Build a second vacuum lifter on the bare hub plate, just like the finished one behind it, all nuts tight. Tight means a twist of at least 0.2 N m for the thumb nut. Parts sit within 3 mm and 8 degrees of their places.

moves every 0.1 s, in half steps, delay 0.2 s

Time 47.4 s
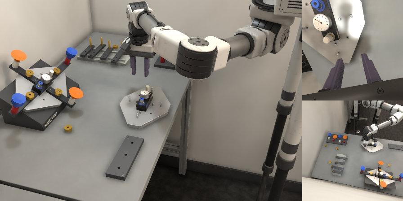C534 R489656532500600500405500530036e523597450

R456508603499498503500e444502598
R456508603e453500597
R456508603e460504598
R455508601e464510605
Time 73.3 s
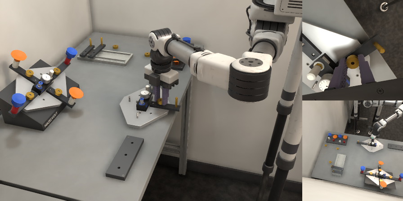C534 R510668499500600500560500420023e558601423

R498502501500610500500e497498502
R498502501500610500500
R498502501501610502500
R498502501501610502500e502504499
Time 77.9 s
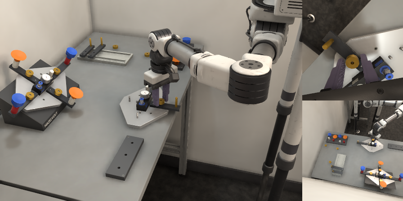C534 R509668499500600500439500421032e558602423

R500500500499390498500
R500500500500390500500
R500500500500390500500e499498503
R500500500500390500500
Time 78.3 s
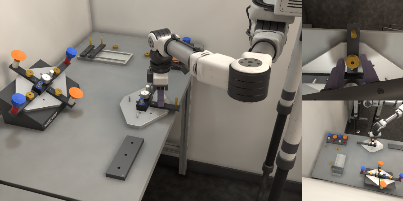C534 R509668499500600500506500400032e558601423

R500500500500390500500
R500500500500390500500e502492499
R500500500500390500500
R500500500500390500500
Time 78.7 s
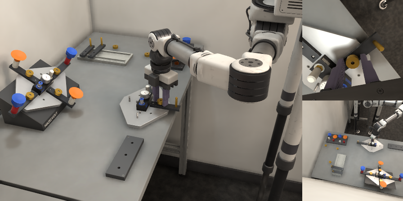C534 R509668499500600500577500437032e558601423

R500500500500398500500
R500500500500436500500e498494504
R500500500500476500500
hold
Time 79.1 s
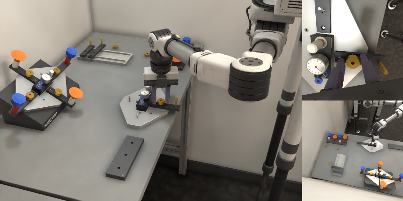C534 R509668499500600500599500511032e558601423

R500500500500500500468
hold
hold
hold
hold
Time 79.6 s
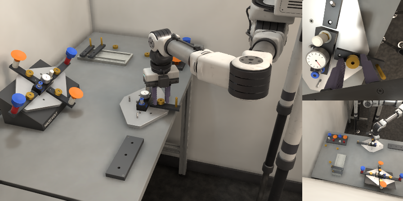C534 R509669499500600500598500522032e558600423

hold
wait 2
R500500500500546500500
R500500500500592500500
R500500500500608500500e498500501
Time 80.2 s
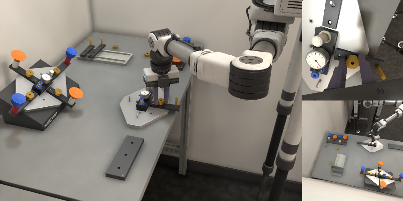C534 R509669499500600500598500522024e558600423

R500500500500610500500
R500500500500610500500
R500500500500610500500e498504501
R500500500500610500500
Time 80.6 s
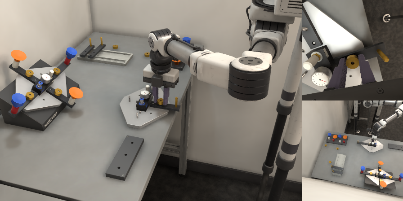C534 R509669499500600500587500450024e558600423

R500500500500610500500e500498500
R500500500502610499500
R500500500502610499500e502500499
R500500500500610500500
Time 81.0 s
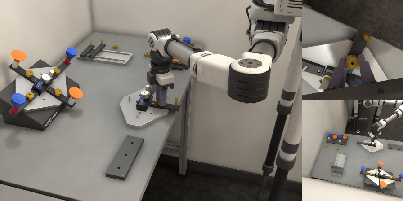C534 R509669499500600500513500401024e558601423

R500500500501610502500
R500500500501610502500e501502502
R500500500500612500500
R500500500500612500500e500500500
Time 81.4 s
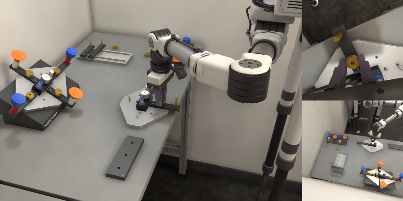C534 R509669499500600500444500417024e558602423

R500500500500610500500
R500500500500610500500e500500500
R500500500500610500500
R500500500502610499500e502500499
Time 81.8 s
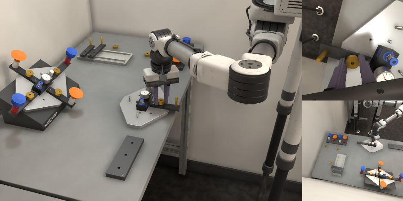C534 R509669499500600500400500495024e558602423

R500500500502610499500
R500500500500610500500e500498500
R500500500500610500500
R500500500500610500500
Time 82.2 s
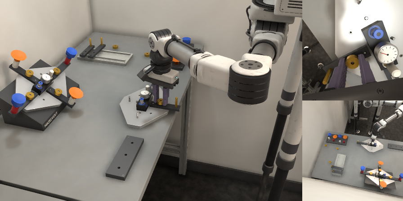C534 R509669499500600500422500562024e558603422

R500500500500610500500e498502501
R500500500500610500500
R500500500500610500500e500496500
R500500500502610499500
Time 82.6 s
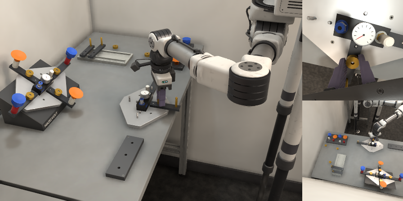C534 R509669499500600500492500600024e558603422

R500500500502604499510e502498499
R500500500500564500508
R500500500500524500500
hold
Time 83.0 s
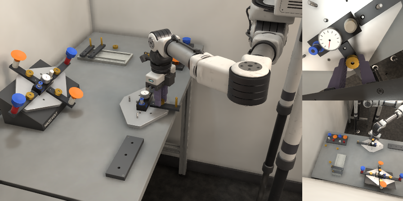C534 R509669499500600500566500575024e558603422

hold
hold
hold
hold
R500500500500454500500
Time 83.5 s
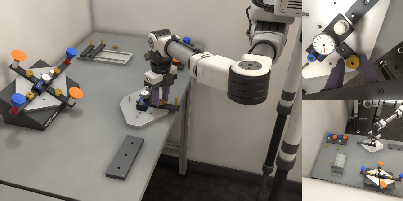C534 R509669499500600500574500567032e558603422

R500500500500408500500
R500500500500390500500e502498499
R500500500500390500500
R500500500500390500500
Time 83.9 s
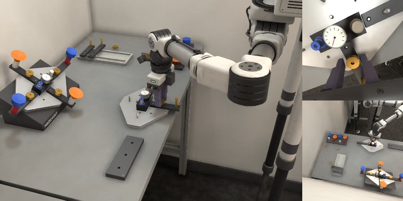C534 R509669499500600500529500596032e558603422

R500500500500390500500e502498499
R500500500500390500500
R500500500500390500500
R500500500499390498500e497498502
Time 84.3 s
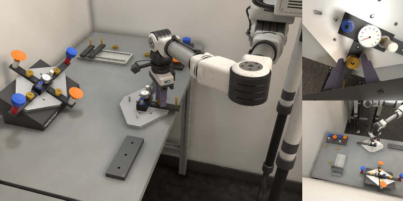C534 R509669499500600500458500591032e559603422

R500500500499390498500
R500500500498390501500e498494501
R500500500498390501500
R500500500500390500500e500496500
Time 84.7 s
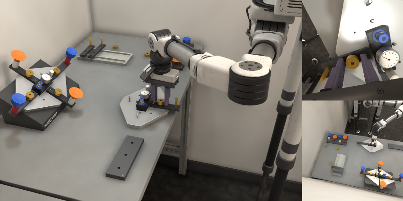C534 R509669499500600500405500531032e558603422

R498500501500390500500
R500500500500390500500e500498500
R500500500500390500500
R500500500500390500500e500496500
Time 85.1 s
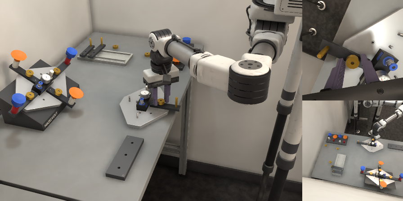C534 R509669499500600500418500443032e558602422

R500500500500390500500
R500500500500390500500e500496500
R500500500500390500500
R500500500502390499500e499496503
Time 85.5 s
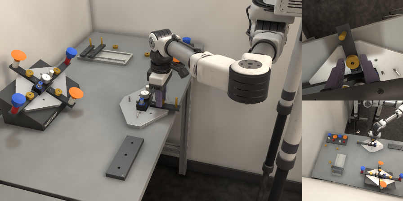C534 R509669499500600500486500401032e558602423

R500500500502390499500
R500500500500390500500
R500500500499390498500e498494501
R500500500500390500500
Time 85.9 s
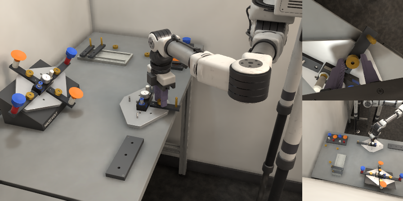C534 R509669499500600500563500422032e558602422

R500498500500390500500
R500498500500390500500e502496499
R500500500500398500500
R500502500500436500500
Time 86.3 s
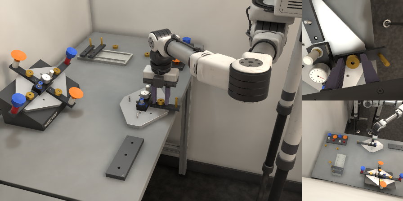C534 R509669499500600500599500483032e558601423

R500500500500476500500
R500500500
R500500500500500500467
hold
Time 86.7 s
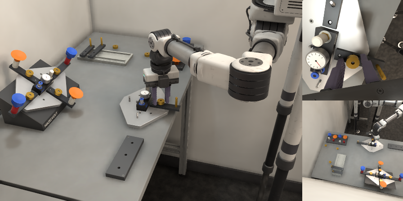C534 R509669499500600500597500522032e558601423

hold
hold
hold
hold
hold
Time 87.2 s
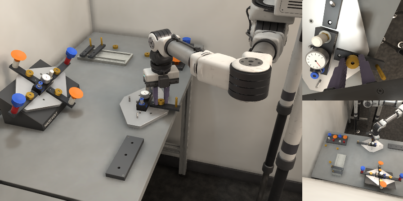C534 R509669499500600500597500522024e558601423

hold
R500500500500546500500
R500500500500592500500e498500501
R500500500500610500500
R500500500500610500500e498498501
R500500500500610500500
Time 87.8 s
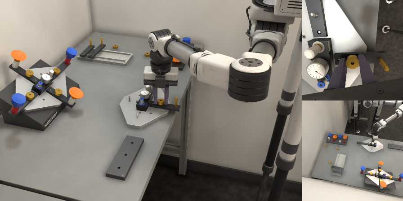C534 R509669499500600500598500479024e558601423

R500500500500610500500
R500500500500610500500e500498500
R500500500500610500500
R500500500500610500500
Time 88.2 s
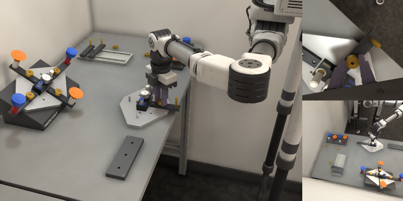C534 R509669499500600500542500409024e558601423

R500500500502610499500e500502500
R500500500502610499500
R500500500500610500500e500498500
R500500500501610502500
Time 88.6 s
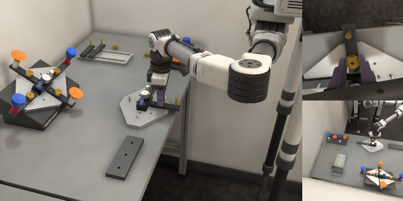C534 R509669499500600500472500404024e558602423

R500500500502610499500e502500499
R500500500500610500500
R500500500500610500500
R500500500500610500500e500500500
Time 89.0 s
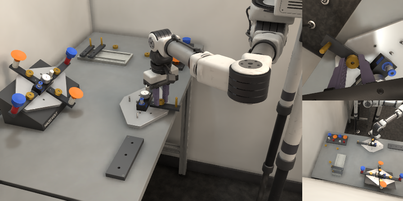C534 R509669499500600500411500455024e558602423

R500500500500612500500
R500500500500612500500e500498500
R500500500502610499500
R500500500502610499500e502500499
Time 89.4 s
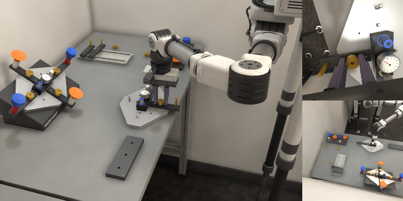C534 R509669499500600500407500536024e558602423

R500500500500610500500
R500500500501610502500
R500500500501610502500e501500502
R500500500500610500500
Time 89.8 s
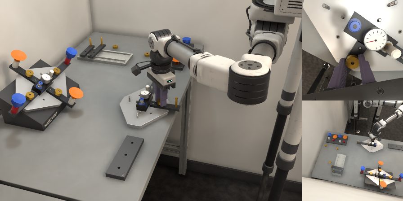C534 R509669499500600500472500596024e558603422

R500500500502610499500e502498499
R500500500502610499500
R500500500500602500510
R500500500500564500508
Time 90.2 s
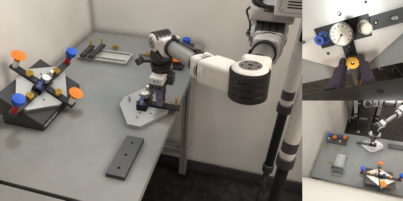C534 R509669499500600500542500591024e558603422

R500500500502524499500
hold
R500500500500500500500
hold
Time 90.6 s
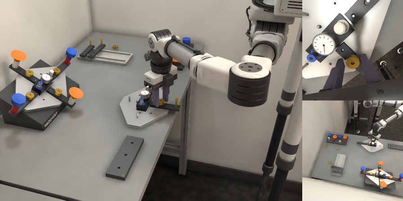C534 R509669499500600500574500567033e558604422

hold
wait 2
R500500500500454500500e500494500
R500500500500408500500
R500500500500392500500e502496499
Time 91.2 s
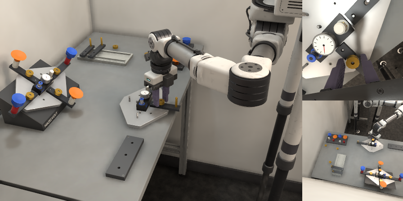C534 R509669499500600500571500570032e558604422

R500500500500390500500
R500500500500390500500e498496504
R500500500500390500500
R500500500500390500500
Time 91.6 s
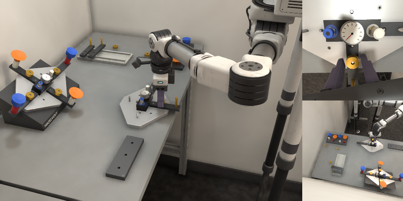C534 R509669499500600500488500599032e558603422

R500500500500390500500e500498500
R500500500499390498500
R500500500499390498500e497494502
R500500500500390500500
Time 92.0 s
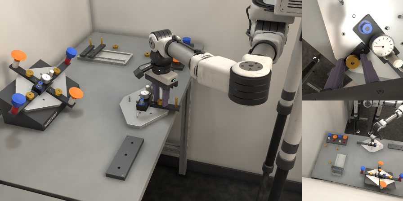C534 R509669499500600500426500567032e559603422

R500500500500390500500
R500500500500390500500e500498500
R500500500499390498500
R500500500499390498500e497496502
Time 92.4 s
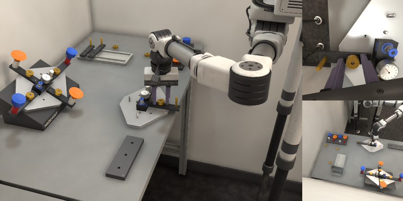C534 R509669499500600500400500491032e559603422

R498500501500390500500
R500500500500390500500e502498499
R500500500500390500500
R500500500500390500500e498496504
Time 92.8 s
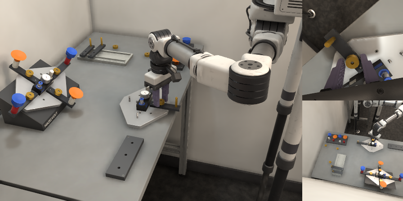C534 R509669499500600500439500421032e558602422

R500500500500390500500
R500500500499390498500
R500500500499390498500e497494502
R500500500500390500500
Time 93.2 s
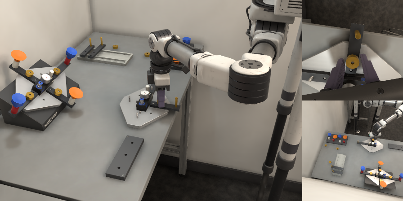C534 R509669499500600500516500401032e558602422

R500500500500390500500
R500500500500390500500e502496499
R500500500500390500500
R500500500500390500500
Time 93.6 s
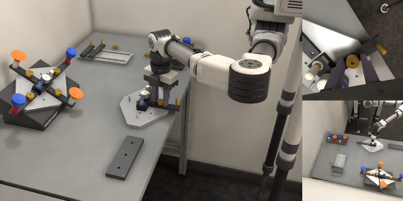C534 R509669499500600500583500445032e558602423

R500500500500396500500e502498499
R500500500500436500500
R500500500500478500500
R500500500500496500500
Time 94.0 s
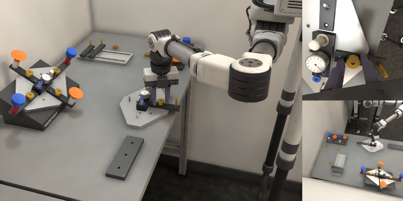C534 R509669499500600500598500520032e558601423

R500500500500500500467
hold
hold
hold
hold
